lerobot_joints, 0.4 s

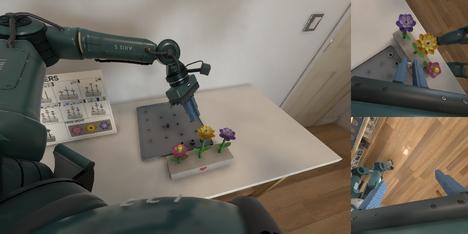R joints 121 1 82 107 58 87 70, 229 -542 1149, 0 0 -100, 0 -100 0, 110. L joints 110 50 -112 107 -57 60 -50, 432 124 1040, -5 -49 -87, -100 10 1, 14. Torso joints 424. Base. Head 26 44. Camera 103 36 1356, 65 31 -70, 44 -90 0
{"right_j1.pos": 120.8, "right_j2.pos": 0.8, "right_j3.pos": 82.0, "right_j4.pos": 107.5, "right_j5.pos": 58.5, "right_j6.pos": 87.3, "right_j7.pos": 70.3, "right_grip.pos": 100, "left_j1.pos": 110.3, "left_j2.pos": 50.0, "left_j3.pos": -111.8, "left_j4.pos": 107.2, "left_j5.pos": -56.6, "left_j6.pos": 59.8, "left_j7.pos": -49.6, "left_grip.pos": 12, "t1.pos": 424.1, "forward.pos": 0.0, "left.pos": 0.0, "turn_left.pos": 0.0, "pan.pos": 25.9, "tilt.pos": 44.1}

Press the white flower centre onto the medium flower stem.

{"right_j1.pos": 120.8, "right_j2.pos": 0.8, "right_j3.pos": 82.0, "right_j4.pos": 107.5, "right_j5.pos": 58.5, "right_j6.pos": 87.3, "right_j7.pos": 70.3, "right_grip.pos": 100, "left_j1.pos": 109.7, "left_j2.pos": 33.4, "left_j3.pos": -110.2, "left_j4.pos": 101.6, "left_j5.pos": -56.9, "left_j6.pos": 53.2, "left_j7.pos": -38.6, "left_grip.pos": 8, "t1.pos": 424.4, "forward.pos": 0.1, "left.pos": -0.1, "turn_left.pos": 0.0, "pan.pos": 25.9, "tilt.pos": 44.1}
